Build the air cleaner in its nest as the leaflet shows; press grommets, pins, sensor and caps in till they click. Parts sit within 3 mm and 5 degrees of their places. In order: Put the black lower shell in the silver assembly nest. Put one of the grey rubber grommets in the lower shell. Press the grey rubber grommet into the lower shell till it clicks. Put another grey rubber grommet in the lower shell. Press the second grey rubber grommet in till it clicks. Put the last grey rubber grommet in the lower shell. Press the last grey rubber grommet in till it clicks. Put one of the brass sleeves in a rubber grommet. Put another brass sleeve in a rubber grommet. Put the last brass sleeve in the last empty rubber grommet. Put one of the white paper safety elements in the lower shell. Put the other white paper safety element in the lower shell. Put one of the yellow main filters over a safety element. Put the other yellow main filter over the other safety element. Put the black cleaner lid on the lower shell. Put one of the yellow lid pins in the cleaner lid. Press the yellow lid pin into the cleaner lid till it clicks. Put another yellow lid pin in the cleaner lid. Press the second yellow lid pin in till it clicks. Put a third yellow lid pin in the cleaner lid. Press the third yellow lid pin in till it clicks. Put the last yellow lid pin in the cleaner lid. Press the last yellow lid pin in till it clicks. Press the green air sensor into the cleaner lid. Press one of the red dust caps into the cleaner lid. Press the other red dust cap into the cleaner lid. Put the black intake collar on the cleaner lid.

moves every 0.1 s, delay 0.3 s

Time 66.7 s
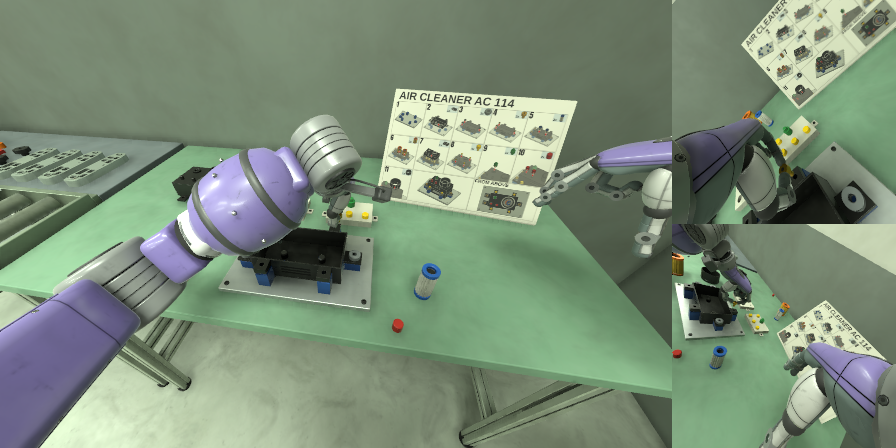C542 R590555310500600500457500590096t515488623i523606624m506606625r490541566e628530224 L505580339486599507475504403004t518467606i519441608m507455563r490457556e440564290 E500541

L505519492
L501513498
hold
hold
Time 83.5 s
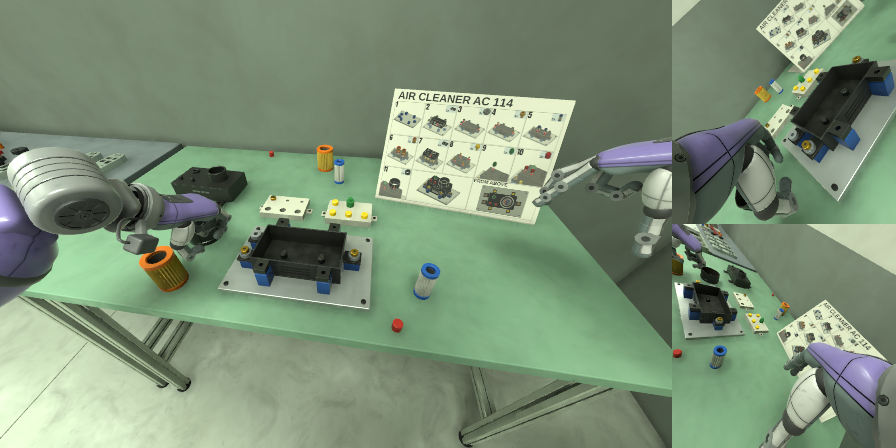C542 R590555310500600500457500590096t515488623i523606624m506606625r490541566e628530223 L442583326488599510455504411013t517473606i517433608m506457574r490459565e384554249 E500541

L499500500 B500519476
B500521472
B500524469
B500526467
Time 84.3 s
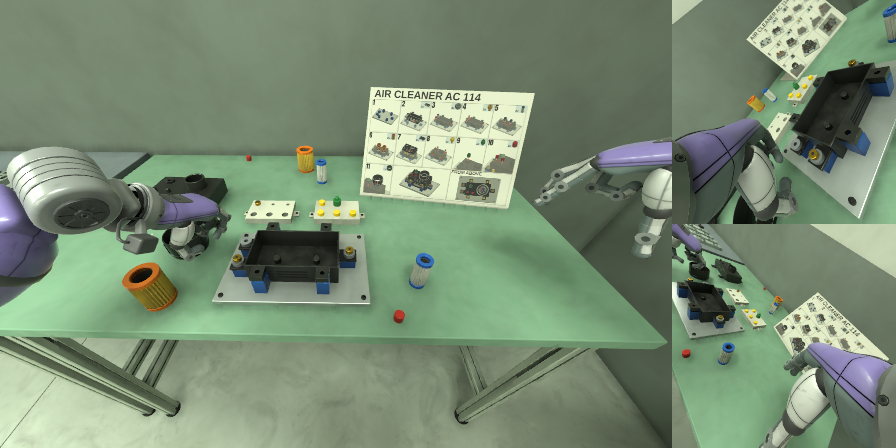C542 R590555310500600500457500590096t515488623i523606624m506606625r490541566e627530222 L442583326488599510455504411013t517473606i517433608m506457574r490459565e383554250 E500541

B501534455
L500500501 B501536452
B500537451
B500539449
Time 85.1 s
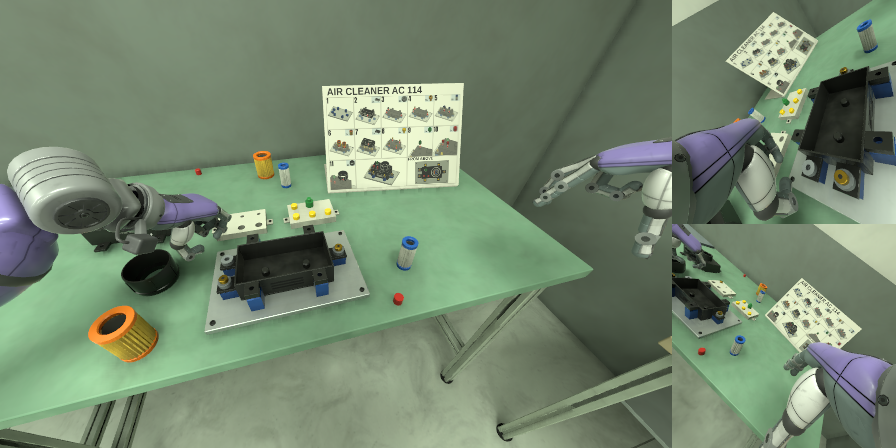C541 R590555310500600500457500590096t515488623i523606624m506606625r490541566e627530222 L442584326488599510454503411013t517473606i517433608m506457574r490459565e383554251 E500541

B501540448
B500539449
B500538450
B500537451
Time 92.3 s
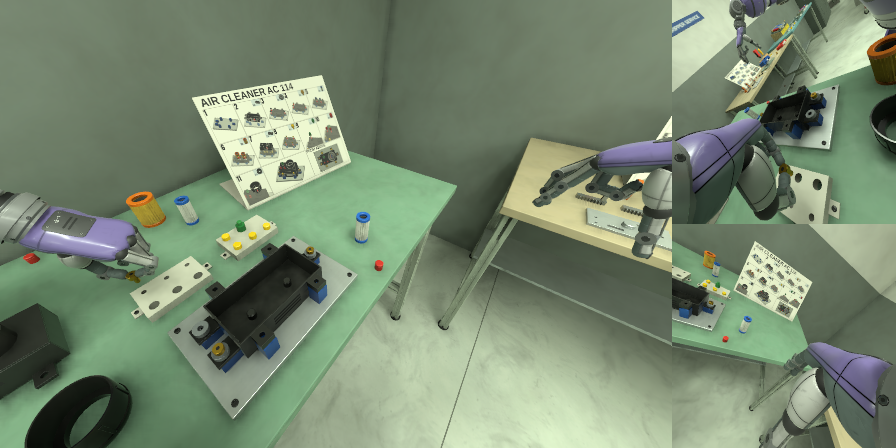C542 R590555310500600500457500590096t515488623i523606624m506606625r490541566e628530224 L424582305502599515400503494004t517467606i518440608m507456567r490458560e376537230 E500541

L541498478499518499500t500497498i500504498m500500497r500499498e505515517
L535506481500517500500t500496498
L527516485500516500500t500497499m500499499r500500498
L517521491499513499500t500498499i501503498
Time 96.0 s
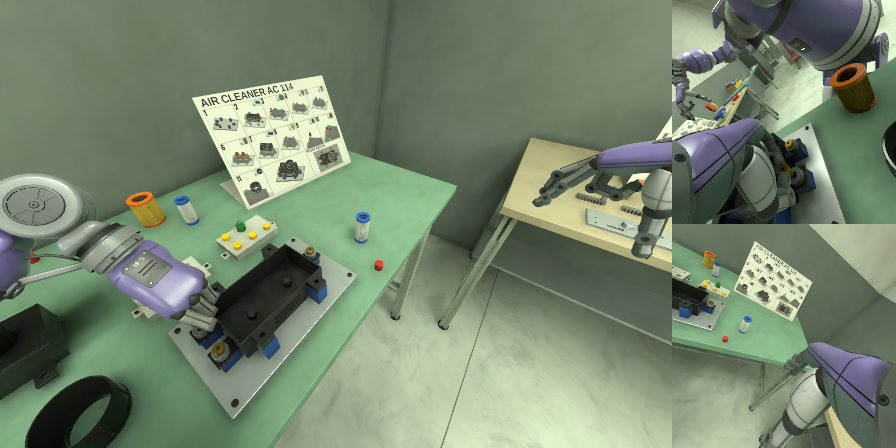C542 R590555310500600500457500590096t515488623i523606624m506606625r490541566e628530224 L450589291512599510408507539004t517467606i518440608m507456567r490458559e381552242 E500541

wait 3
L499500500
L499501500
L500502500
L500504500
L500504500
L500503500
hold
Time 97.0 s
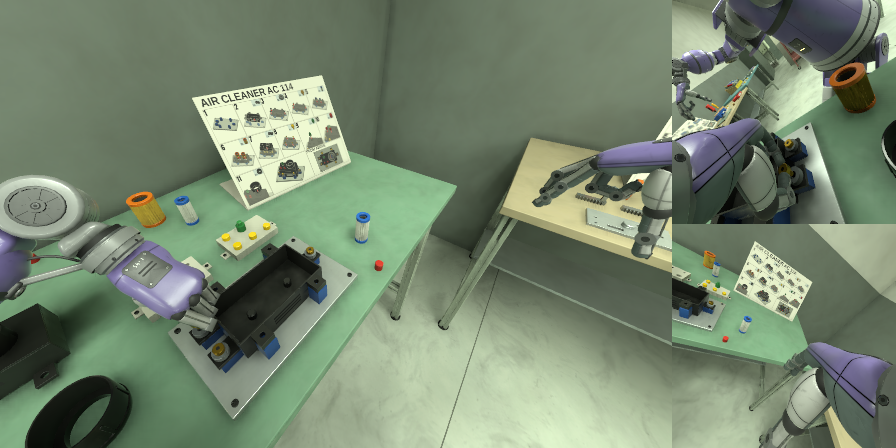C542 R590555310500600500457500590096t515488623i523606624m506606625r490541566e628530224 L450590291512599509408507539004t517467606i518440608m507456567r490458559e381552241 E500541

L499501500
L500501500
L501501500
hold
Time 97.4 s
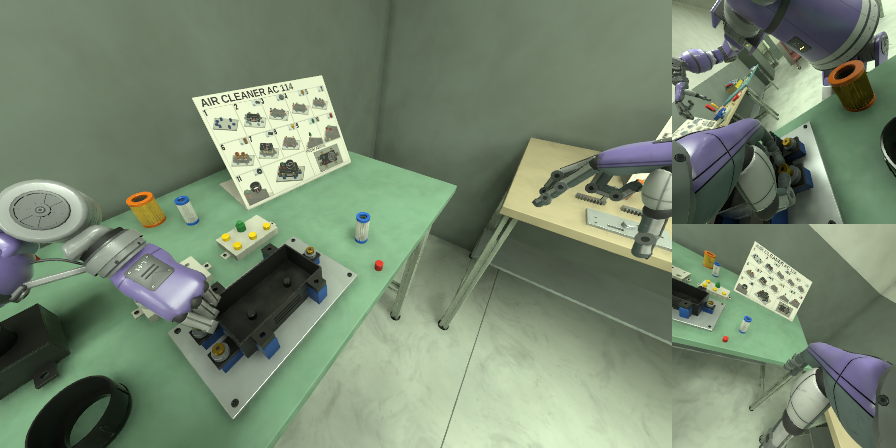C542 R590555310500600500457500590096t515488623i523606624m506606625r490541566e628530224 L450591291512599509408507539004t517467606i518440608m507456567r490458559e381552241 E500541

L500501500
hold
hold
hold
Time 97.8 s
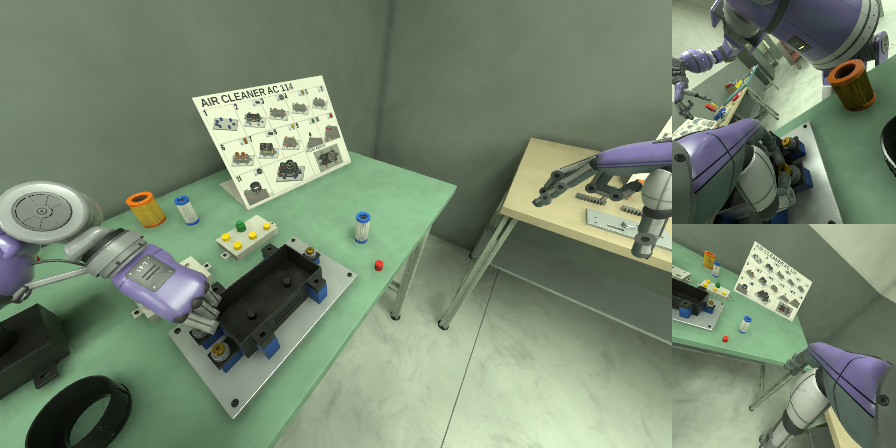C542 R590555310500600500457500590096t515488623i523606624m506606625r490541566e628530224 L450591291512599509408507539004t517467606i518440608m507456567r490458559e381552241 E500541

L500502500
L500505500
L500506500
L500505500
hold
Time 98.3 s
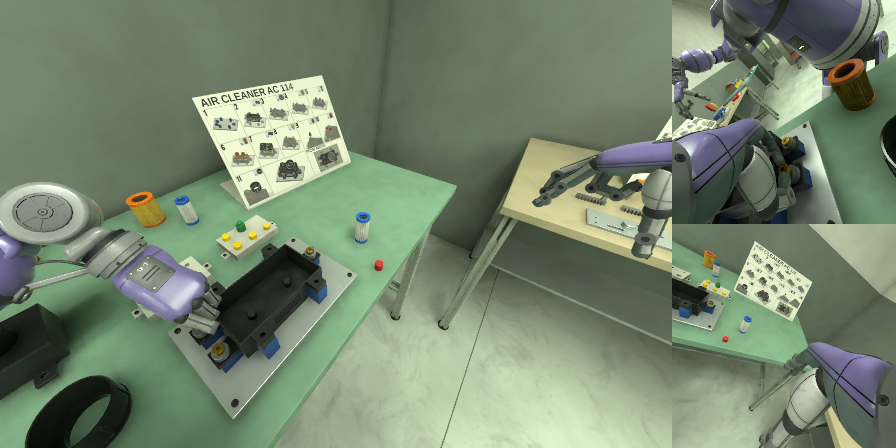C542 R590555310500600500457500590096t515488623i523606624m506606625r490541566e628530224 L450592291512599510408507539004t517467606i518440608m507456567r490458559e381553241 E500541

hold
hold
Lt499500500i501502499
Lt499500500i500501500
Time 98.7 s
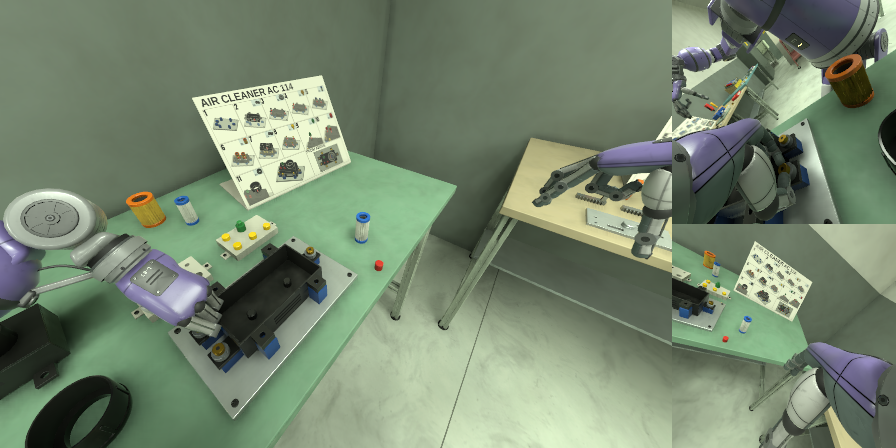C542 R590555310500600500457500590096t515488623i523606624m506606625r490541566e628530224 L450593291512599509408507539004t517467606i518440608m507456567r490458559e381553241 E500541

Lt500501500i500499500
Lt500502500i499498500
Lt501503501i500497500
Lt500504501i499497500
Lt500505500i499495500m500501503r500501503
Lt500505500m500501505r500501505
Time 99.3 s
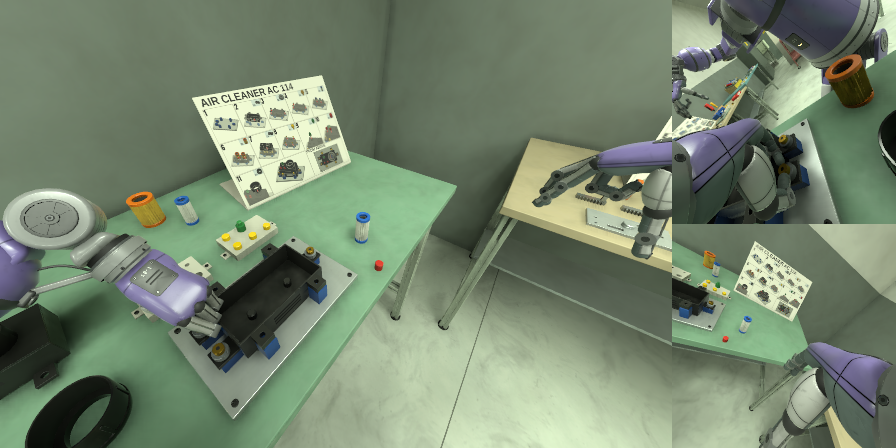C542 R590555310500600500457500590096t515488623i523606624m506606625r490541566e628530224 L450593291512599510408507539006t517468606i518438608m507456567r490458559e381553241 E500541

Lt500503500i500498500m500500505r500501505
Lt500500501
Lt500499500m500500502r500500502
hold
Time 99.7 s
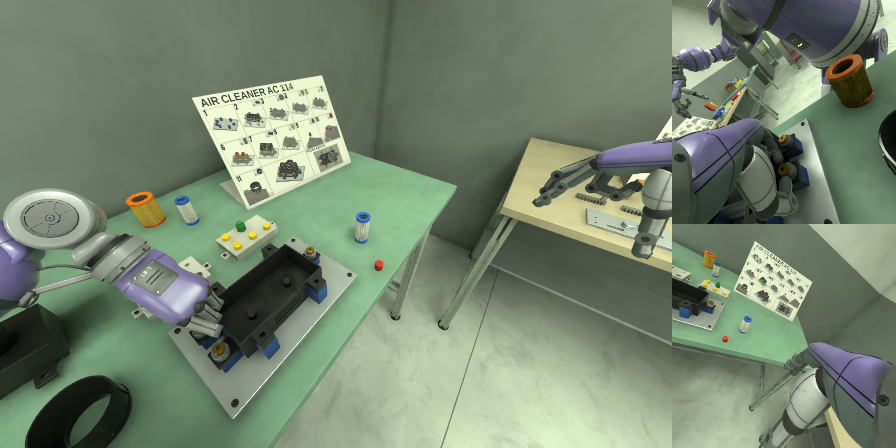C542 R590555310500600500457500590096t515488623i523606624m506606625r490541566e628530224 L450594291512599510408507539013t517474606i517433608m507457571r490459563e381553241 E500541

hold
L500490500
L502479502
L510471510500499501500
L520468518499497501500
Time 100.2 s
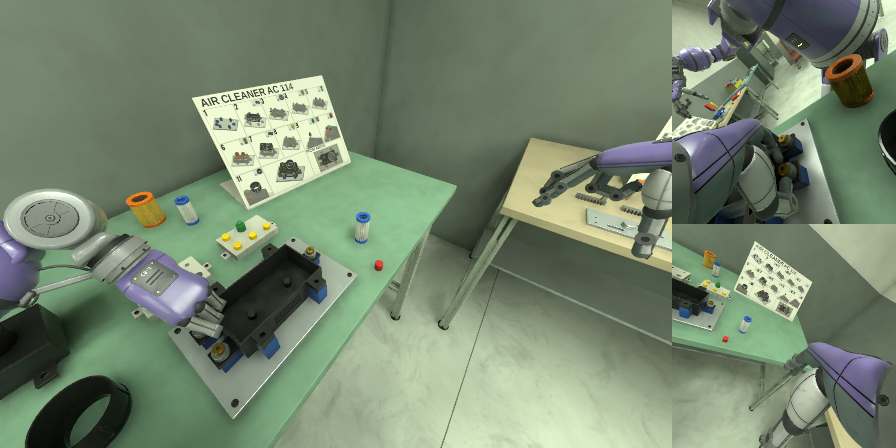C542 R590555310500600500457500590096t515488623i523606624m506606625r490541566e628530224 L450593291512599509408507539013t517473606i517433608m507457574r490459565e381553241 E500541

L527468524499496500500
L530469526499497500500e524504544
L530470526499497501500e526498544
L528472525499496501500
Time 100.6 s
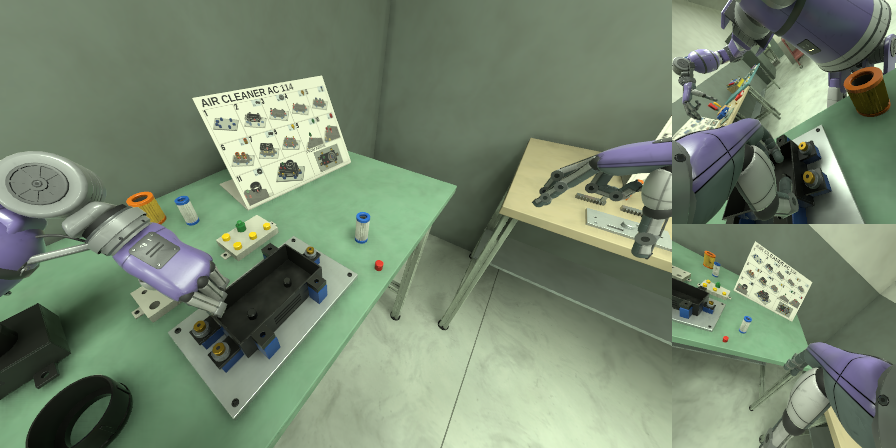C542 R590555310500600500457500590096t515488623i523606624m506606625r490541566e628530224 L456580297511599509407506537013t517473606i517433608m507457574r490459565e387556253 E500541

L521485518
L514497511500498500500
L506502505
hold
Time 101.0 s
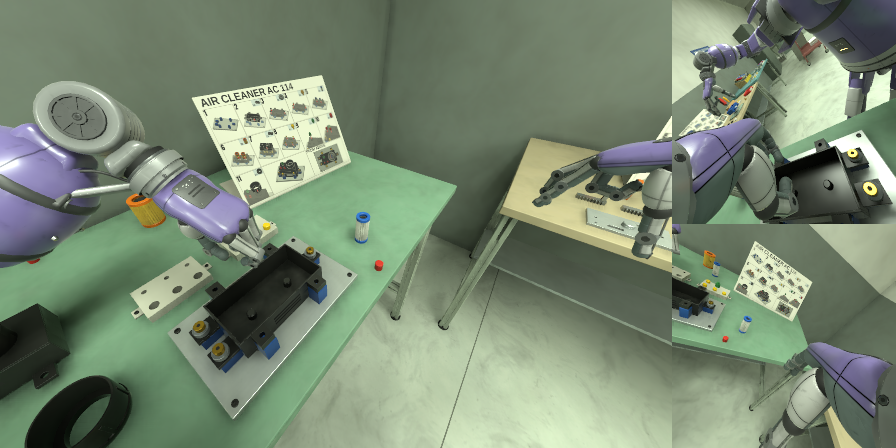C542 R590555310500600500457500590096t515488623i523606624m506606625r490541566e628530224 L468568307509599508405506532013t517473606i517433608m507457574r490459565e397554269 E500541

hold
hold
Lt500500501i500499502m500500501
Lt501506509i499491511m499499512
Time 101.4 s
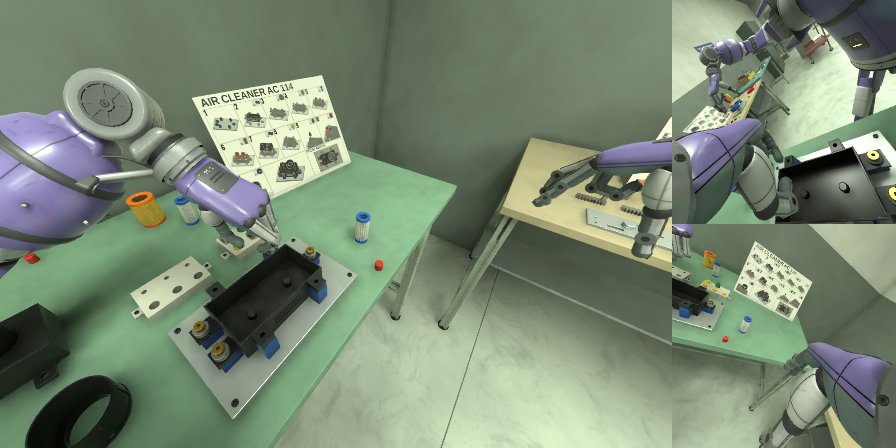C542 R590555310500600500457500590096t515488623i523606624m506606625r490541566e628530224 L471568309509599508405506531013t517473606i517433608m507457574r490459565e399555270 E500541

Lt500520517i501476517m498486535
Lt500531516i503467513m499456547
Lt498530507i506473504m501442536
Lt498520500i506487499m502454516
Li504495499m501475502
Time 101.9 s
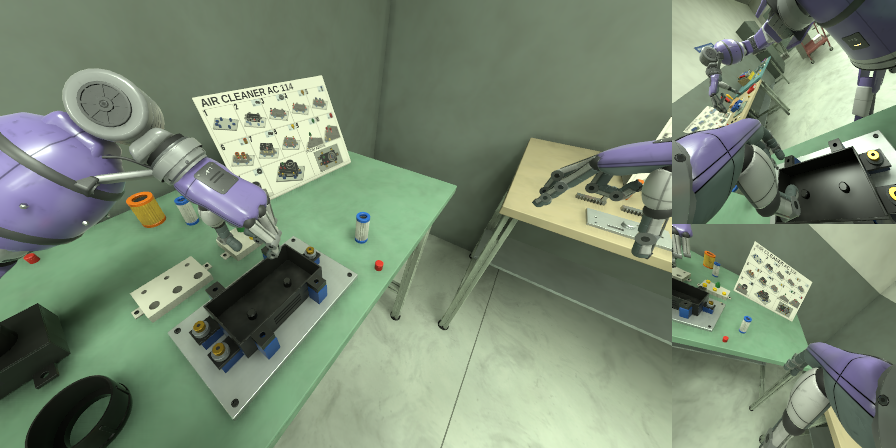C542 R590555310500600500457500590096t515488623i523606624m506606625r490541566e628530224 L471568309509599508405506531051t518492623i518408625m505443610r490459565e399555270 E500541

Lt499504499
hold
hold
L509502507500498501500t500490501i500505501m500505499
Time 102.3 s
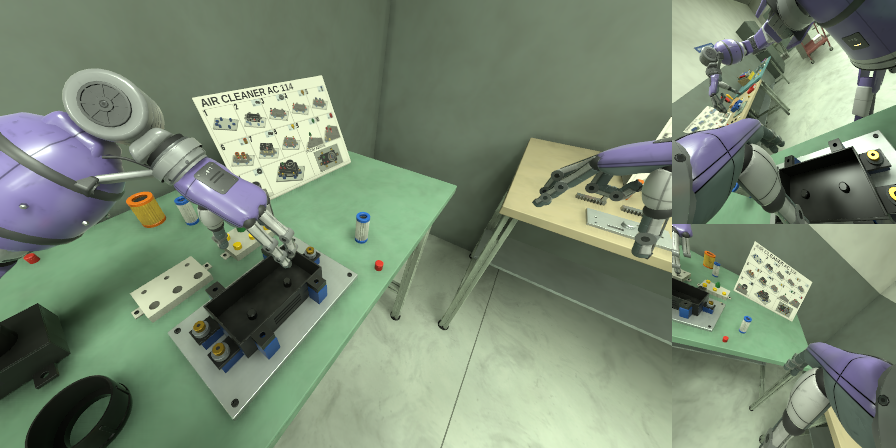C542 R590555310500600500457500590096t515488623i523606624m506606625r490541566e628530224 L471568309509599508405506531096t515512623i524394624m506395626r490459565e399555270 E500541

L519504516499496501500t500484501i500511501m500511499
L529505526498495501500t500484501i500512501m500512500
L535507532498493501500t500487500i500512500m500513500
L538507533498492502500i500511500m500513501
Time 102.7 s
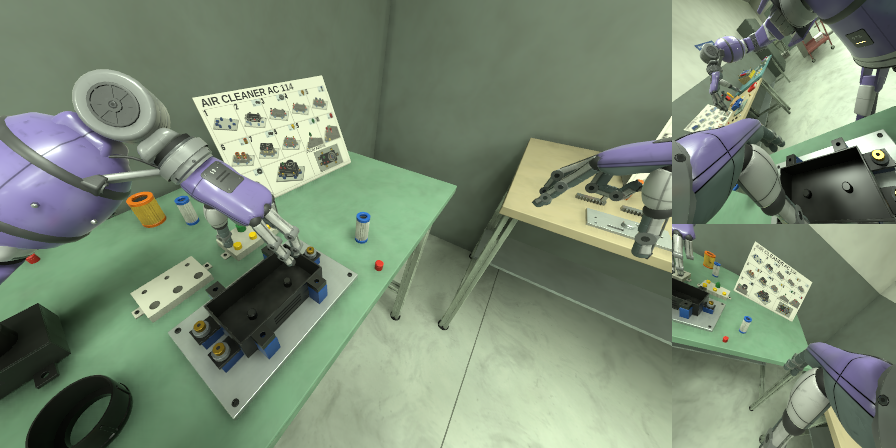C542 R590555310500600500457500590096t515488623i523606624m506606625r490541566e628530224 L475569313508599508404506528088t515503624i524400625m506399625r490459565e402555274 E500541

L539507533499492502500i499500500m500501500
L540507535499491502500t500491500i500502500m500502500r500500499
L540508536499491502500t499499500i500504500m500504500r500500501
L540508536499491501500i500503500m500505500
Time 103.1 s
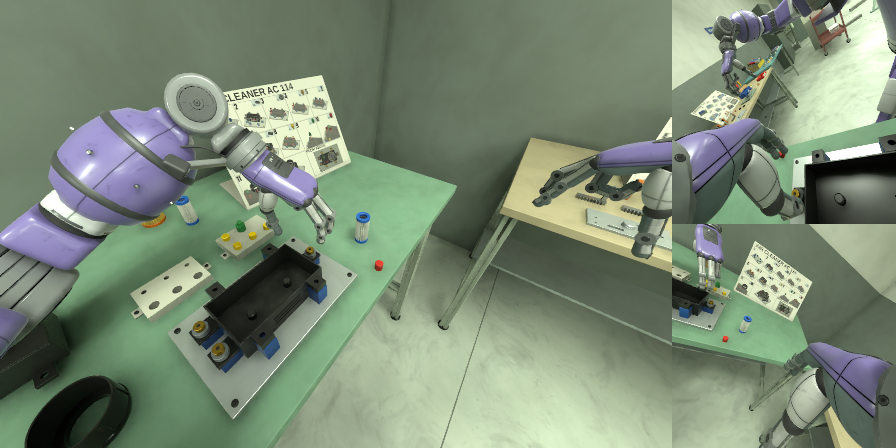C542 R590555310500600500457500590096t515488623i523606624m506606625r490541566e628530224 L490572327505600504402504518062t516490624i524413626m506413625r490459566e418555285 E500541

L539508534499492501500t500503500i500504500m500504500
L538507533499492502500t500497500i500501500m500501500r500500499
L535507530499492502500t501500500m500501500r500501500
L524510522500494501500t500501500i500501500
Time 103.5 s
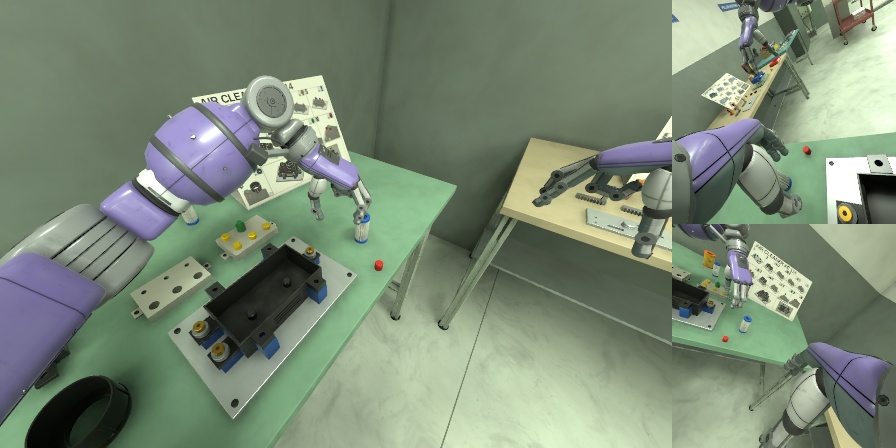C542 R590555310500600500457500590096t515488623i523606624m506606625r490541566e628530224 L507576342502600501400502505058t515489624i523415626m506416625r490459566e437552293 E500541

L513513513t500502500
L505509506
hold
Lr500499500
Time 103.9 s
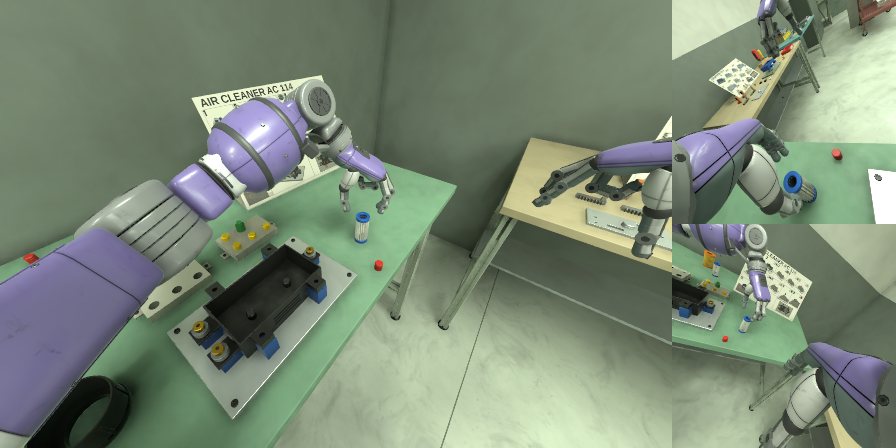C542 R590555310500600500457500590096t515488623i523606624m506606625r490541566e628530224 L518580351500600500400500497056t515489624i523417626m506417625r490460566e452548296 E500541

hold
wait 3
L499508500499499500500
L498516499e496506499
L498518499
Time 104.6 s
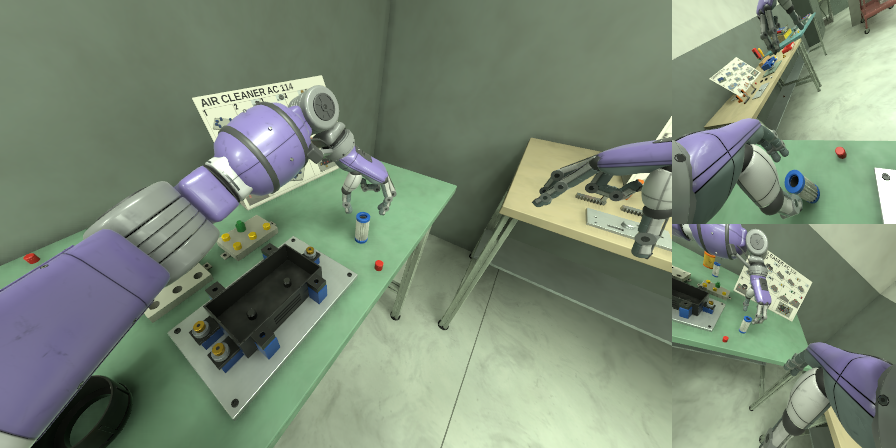C542 R590555310500600500457500590096t515488623i523606624m506606625r490541566e628530224 L519581352500600501400500497057t515489624i523417626m506417625r490459566e452548296 E500541

L499516500
L500509500
hold
hold
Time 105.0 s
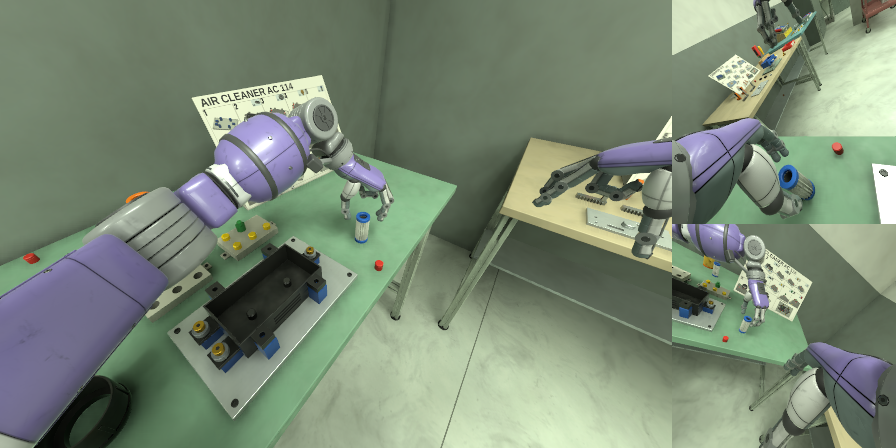C542 R590555310500600500457500590096t515488623i523606624m506606625r490541566e628530224 L518587351500600500400500496057t515489624i523417626m506417625r490459566e451551295 E500541

Lt500497500i500502500m500503500
Lt500495500i500505500m500505500
Lm500505500
Lt500496500i500505500m500505500
Lt500496500i500505500m500505500
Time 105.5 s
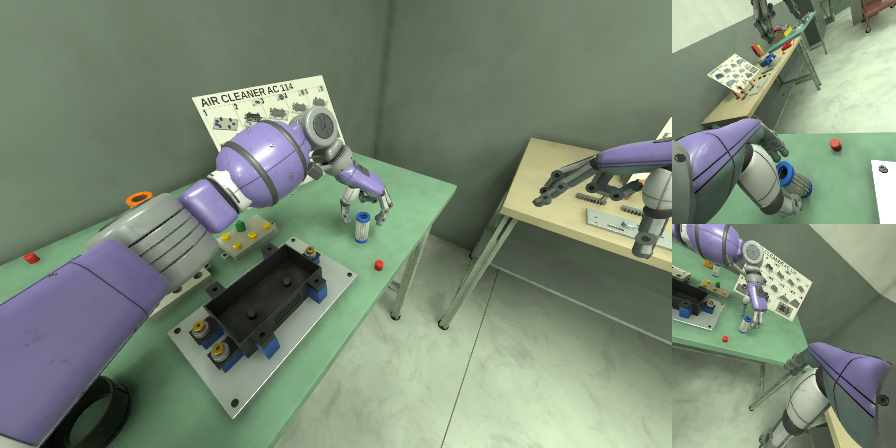C542 R590555310500600500457500590096t515488623i523606624m506606625r490541566e628530224 L518588351500600500400500496052t515487624i523419626m506420625r490459566e451551295 E500541

Lt500496500i500506500m500505500
Lt500496500i500506500m500505500
Lt500496500i500506500m500505500
Lt500496500i500506500m500505500
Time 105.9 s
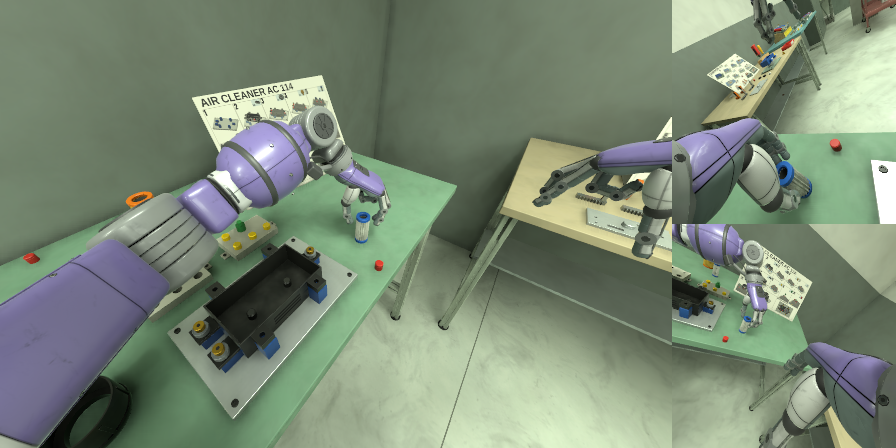C542 R590555310500600500457500590096t515488623i523606624m506606625r490541566e628530224 L518588351500600500400500496041t515482624i523426626m506426625r490459566e451551295 E500541

Lt500496500i500506500m500505500
Lt500496500i500506500m500505500
Lt500496500i500506500m500505500
Lt500501500i500501500m500503500
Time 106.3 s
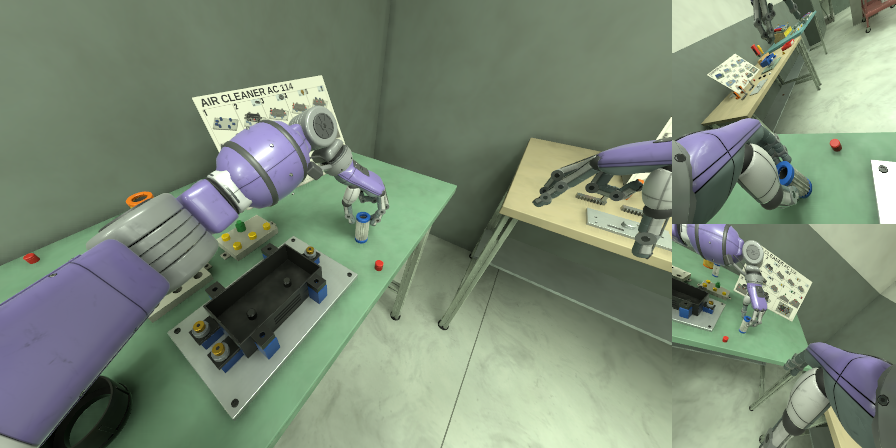C542 R590555310500600500457500590096t515488623i523606624m506606625r490541566e628530224 L518588351500600500400500496029t515477624i523433626m506432625r490459566e451551295 E500541

Lt500493499i500504499m500502499r500500499
Lt501486497i499506498m500505498r500500497
Lt501480495i499509497m500507497
L500499500t501482495r500500497
L499489499t501482495i498510497m500509496r500500497
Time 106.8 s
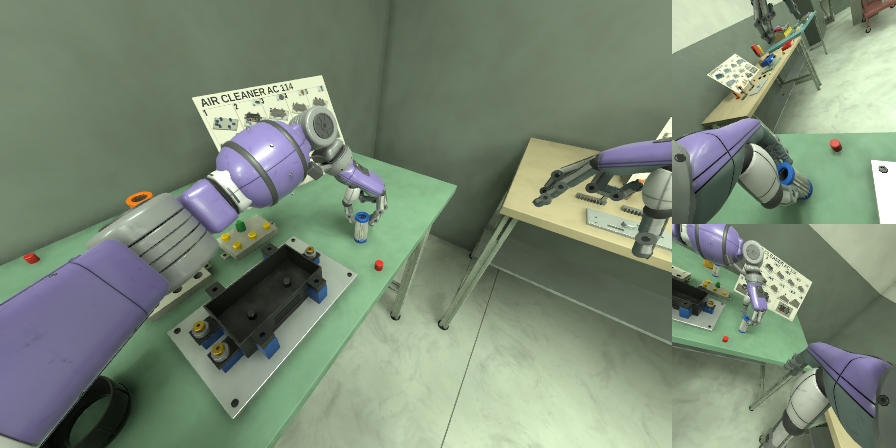C542 R590555310500600500457500590096t515488623i523606624m506606625r490541566e628530224 L518588351500600500400500496025t515476625i524436626m506435626r490459565e451551295 E500541

L497476497
L489467490r500500497
L480466482
L470474473m500509497r500499497
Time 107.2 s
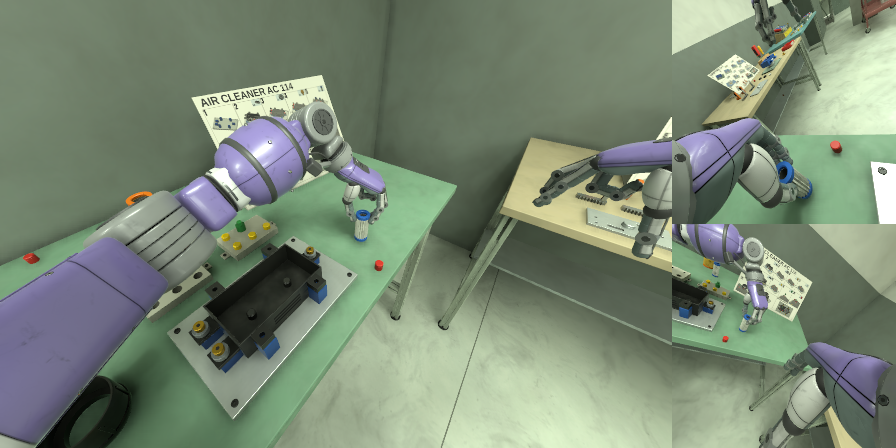C542 R590555310500600500457500590096t515488623i523606624m506606625r490541566e628530224 L517583351500600500400500496024t515475624i524436626m506435625r490459561e450550296 E500541

L464483467e453505489
L461489464e450506484
L461490464t502482495r500499498
L462491465
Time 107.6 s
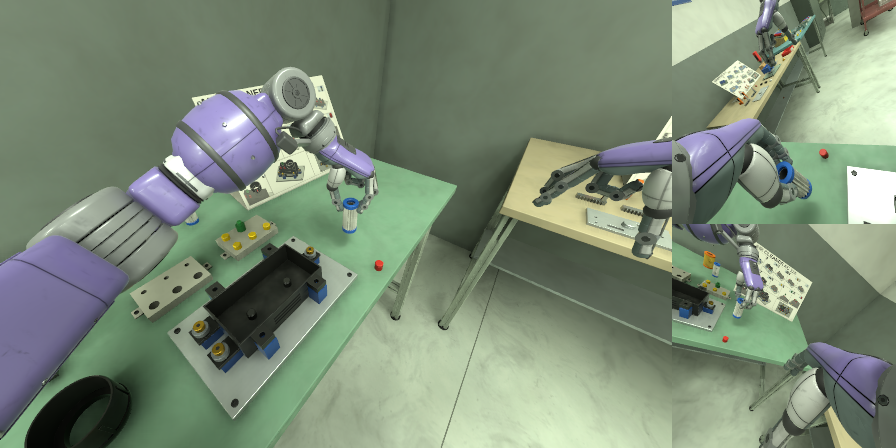C542 R590555310500600500457500590096t515488623i523606624m506606625r490541566e628530224 L506572340500600501400500495024t515475624i524436626m506435625r490458558e434550293 E500541

L461491464
L462494465499501500500
L466499469
L478508480
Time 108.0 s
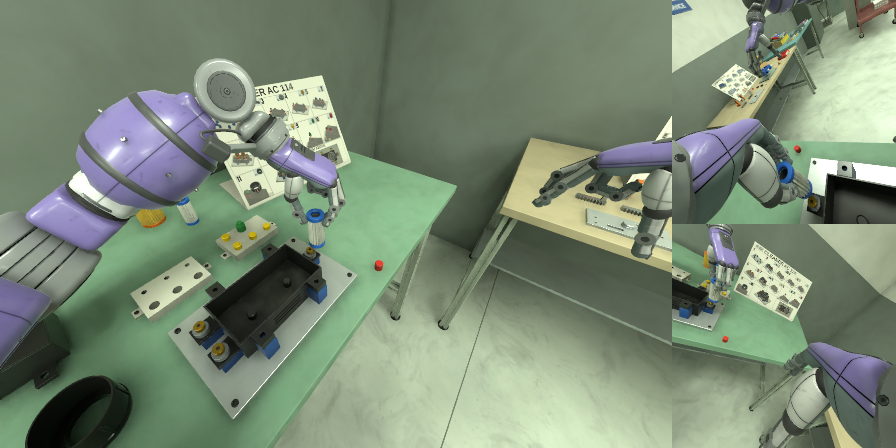C542 R590555310500600500457500590096t515488623i523606624m506606625r490541566e628530224 L489568325500600501400500495024t516475624i524436626m506435625r490458556e415552284 E500541

L490515491
L497512497
hold
L500500500
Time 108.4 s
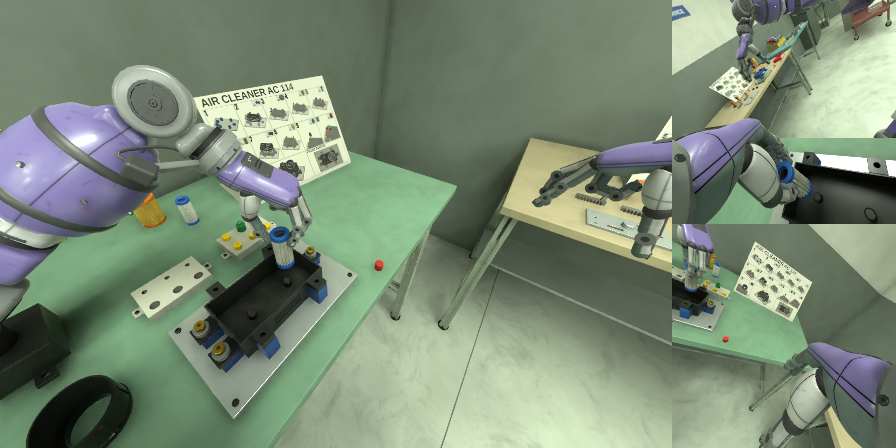C542 R590555310500600500457500590096t515488623i523606624m506606625r490541566e628530224 L479570316500600501400500496024t516475624i524436626m506435625r490458556e404554276 E500541

hold
hold
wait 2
L500509500
L499518501
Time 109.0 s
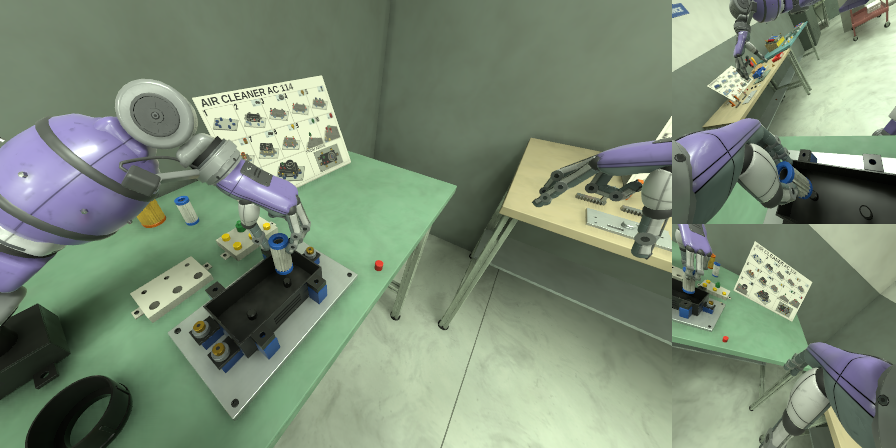C542 R590555310500600500457500590096t515488623i523606624m506606625r490541566e628530224 L479571316500600500400500496024t516475624i524436626m506435625r490458556e404555276 E500541

L499520501
L499518500
L500514500
L500513500
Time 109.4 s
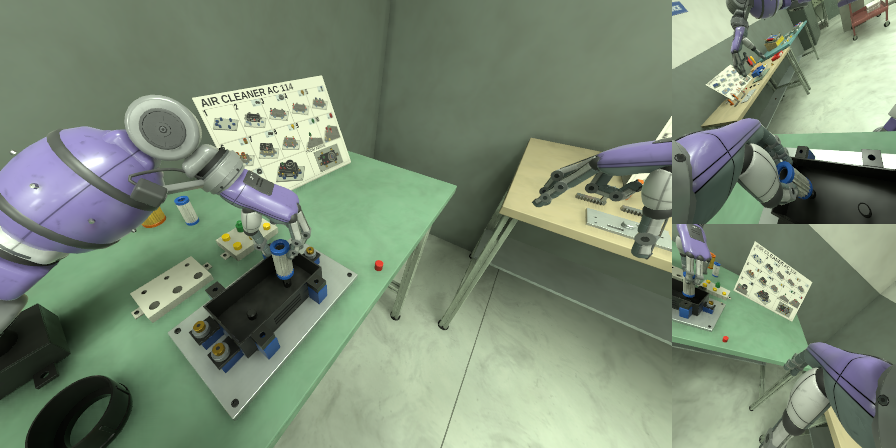C542 R590555310500600500457500590096t515488623i523606624m506606625r490541566e628530224 L479577316500600500400500496024t516475624i524436626m506435625r490458556e404558274 E500541

L500511500
L500510500
L500506500
hold
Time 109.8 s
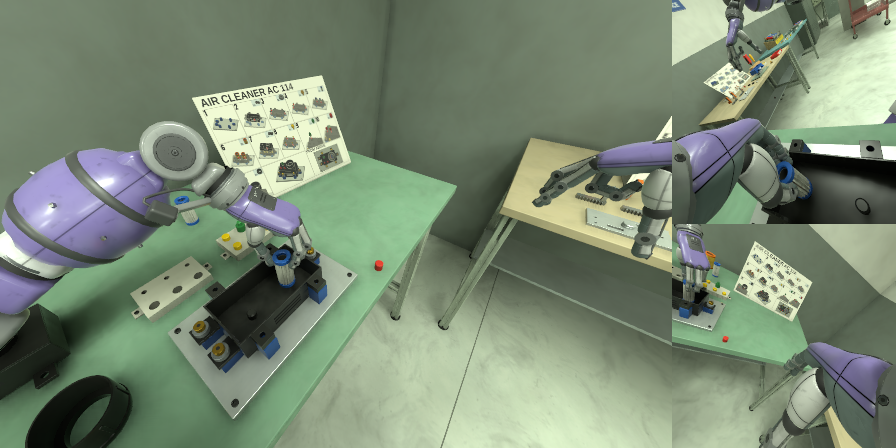C542 R590555310500600500457500590096t515488623i523606624m506606625r490541566e628530224 L479583316500600500400500496024t516475624i524436626m506435625r490458556e403560272 E500541

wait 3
Lt500491498i500505498m500505498
Lt501500500i500501500m500501500
Lt500501500i500499500m500499500
Lt500501500i499498500m500498500
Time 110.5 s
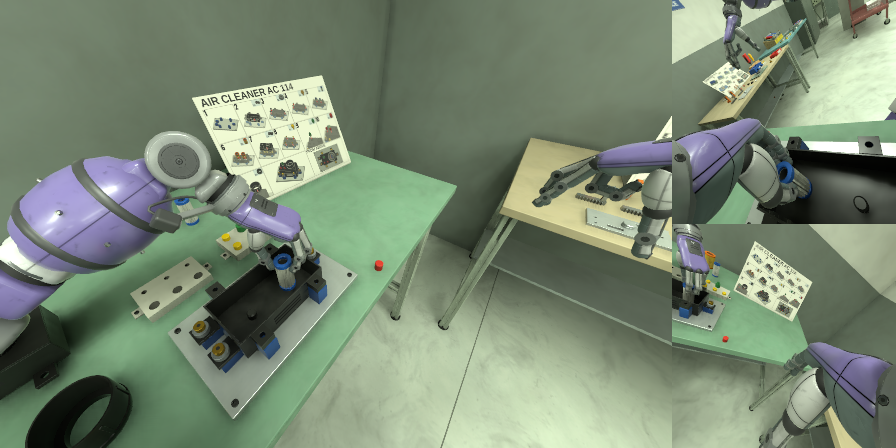C542 R590555310500600500457500590096t515488623i523606624m506606625r490541566e628530224 L479585316500600500400500496024t516475624i524436626m506435625r490458556e403561272 E500541

Lt500501500i499497500m500497500
Lt500502500i500497500m500497500
Lt500508500i500489500m500491500r500501504
Lt499510500i500487500m500488500r500502506
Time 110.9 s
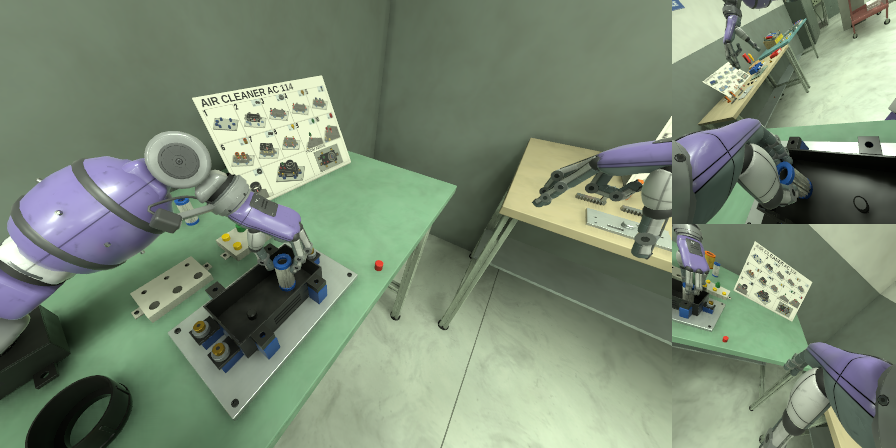C542 R590555310500600500457500590096t515488623i523606624m506606625r490541566e628530224 L479585316500600500400500496028t516477624i524435626m506434626r490458556e403561272 E500541

Lt499507500r500502506
Lt500502500r500501505
Lr500500504
hold
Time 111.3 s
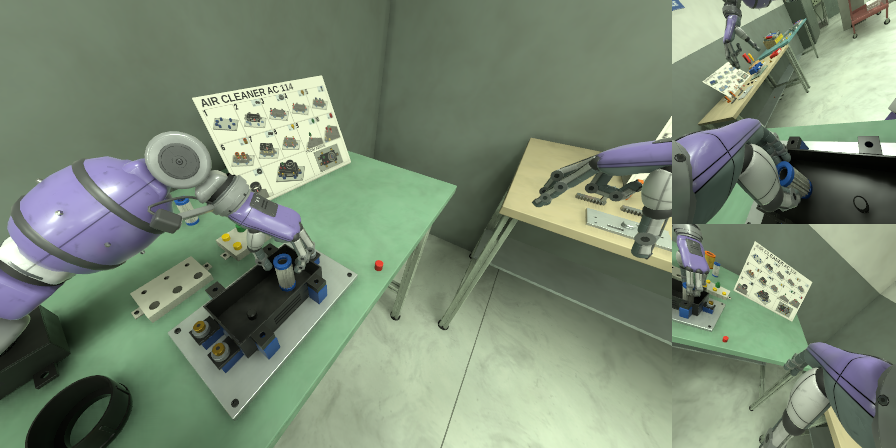C542 R590555310500600500457500590096t515488623i523606624m506606625r490541566e628530224 L479585316500600500400500496047t515485625i523423626m506423626r490459561e403561272 E500541

hold
Lr500500501
hold
hold
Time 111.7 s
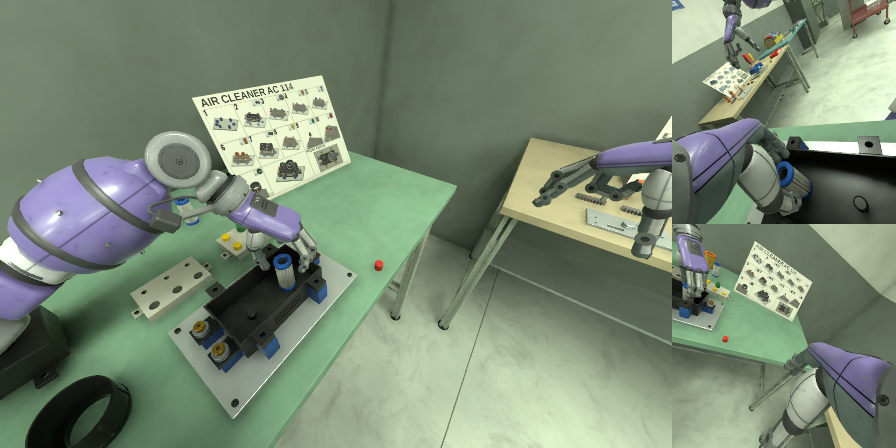C542 R590555310500600500457500590096t515488623i523606624m506606625r490541566e628530224 L479585316500600500400500496050t515486624i523420626m506420626r490460566e403561272 E500541

L500491500t500503500i500497500m500497500
L499480501e499488505
L498471502500497500500
L493469505500494500500
L482472513500492500500
L470481522500489500500
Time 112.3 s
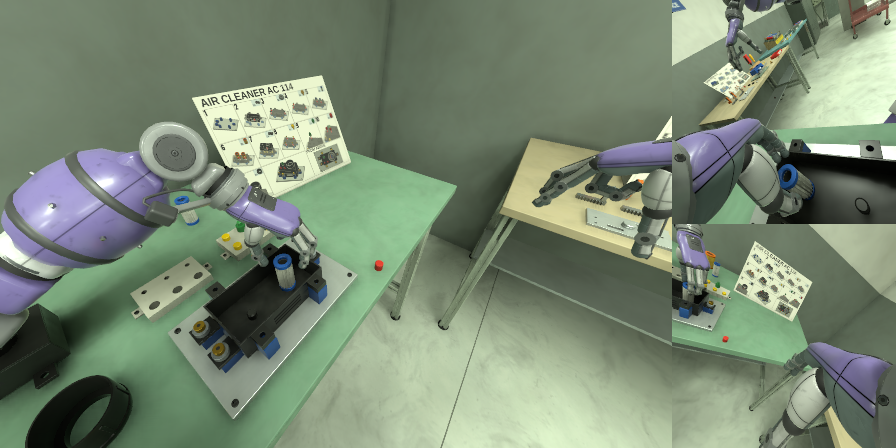C542 R590555310500600500457500590096t515488623i523606624m506606625r490541566e628530224 L479579316500600500400500496055t515488624i523418626m506418626r490460566e403557274 E500541

L462492528500486500500
L460502529500485500500
L458506530500483500500
L460507529500483500500
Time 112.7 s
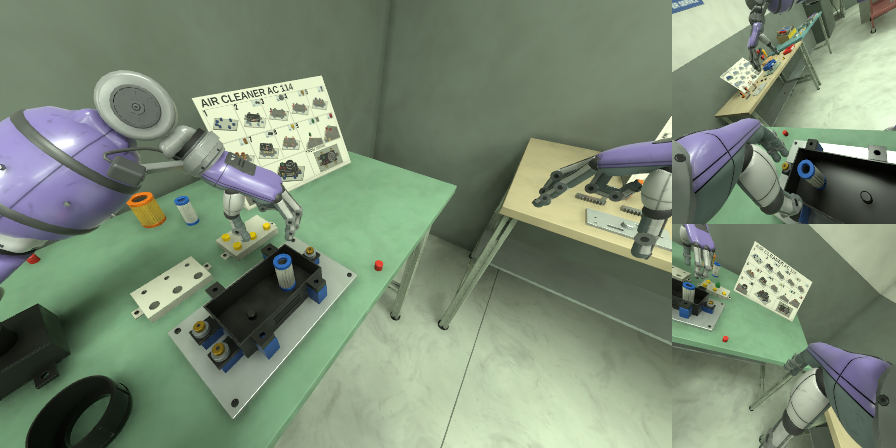C542 R590555310500600500457500590096t515488623i523606624m506606625r490541566e628530224 L469569323500600500402500481056t515488624i523417626m506417626r490460566e399552272 E500541

L460506529500483501500
L460506529501483501500
L459506530501483501500
L459507530500483500500
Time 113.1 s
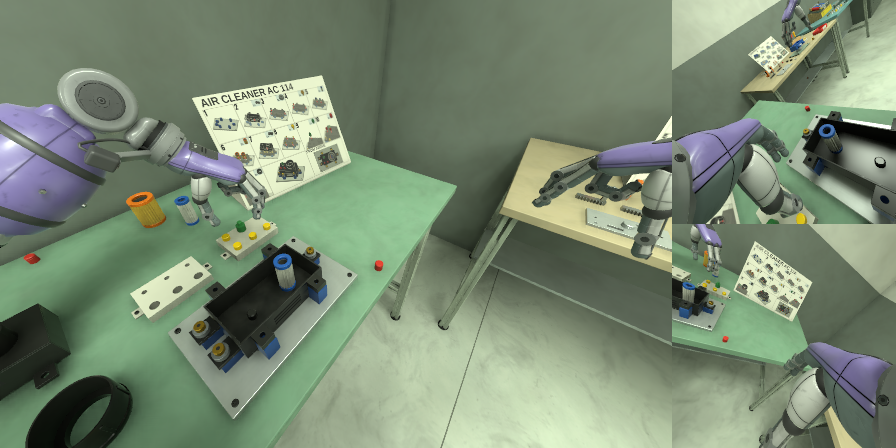C542 R590555310500600500457500590096t515488623i523606624m506606625r490541566e628530224 L452571336501600499409500458056t515488624i523417626m506417626r490460566e396551269 E500541

L459506530500482500500e500494502
L460506529501483501500e501493504
L460506529501483501500
L460507530501483501500
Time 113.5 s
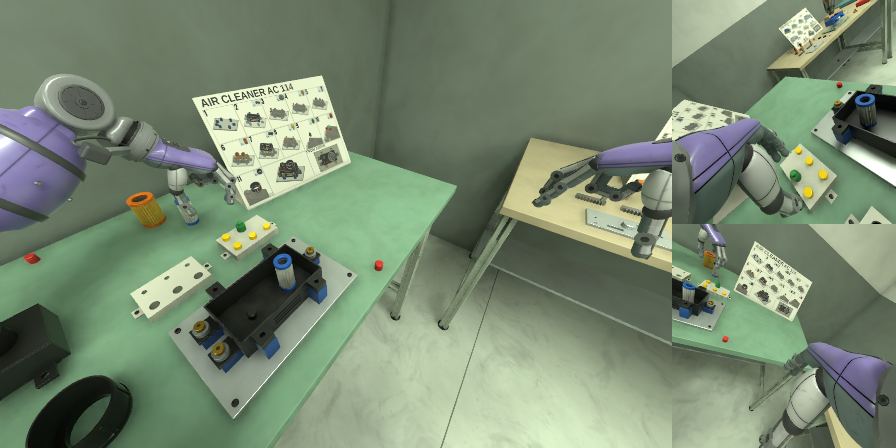C542 R590555310500600500457500590096t515488623i523606624m506606625r490541566e628530224 L434574349501600499423500436056t515488624i523417626m506417626r490460566e396550269 E500541

L462506529501484501500
L465507526500485501500
L477509518501490501500
L488511510501494501500
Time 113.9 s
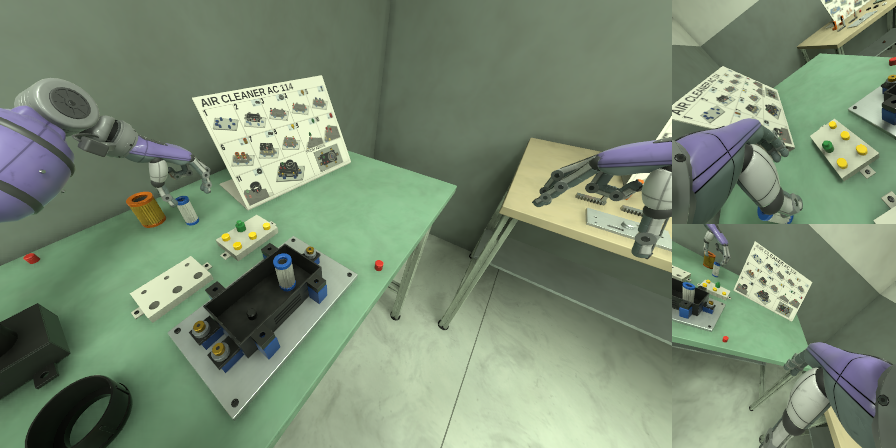C542 R590555310500600500457500590096t515488623i523606624m506606625r490541566e628530224 L416577361500600500442500419056t515488624i523417626m506417626r490460566e399547274 E500541

L495509505
hold
hold
hold
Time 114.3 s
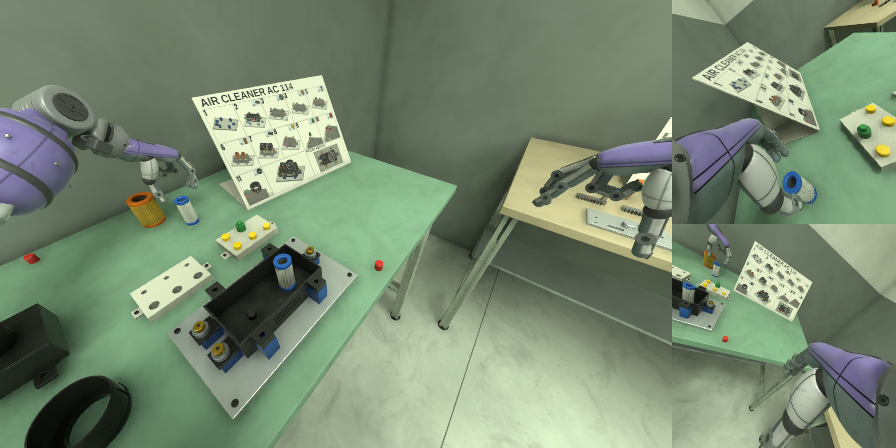C542 R590555310500600500457500590096t515488623i523606624m506606625r490541566e628530224 L407580368500600500453500412056t515488624i523417626m506417626r490460566e402546277 E500541

hold
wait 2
L500508500
L499515500
L499517501
